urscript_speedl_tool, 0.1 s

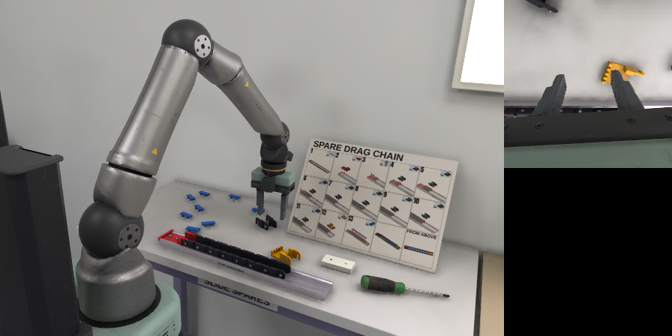R 66 500 1077, 0 100 0, 91 0 -42, 56. Base. Camera 603, 1 32 95, 100 -2 0

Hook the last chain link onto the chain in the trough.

speedl(in_tool([0.054, -0.021, 0.000, 0.00, 0.00, -0.66]), a=5)
rq_move(124)
set_base([0.000, 0.000, 0.00])
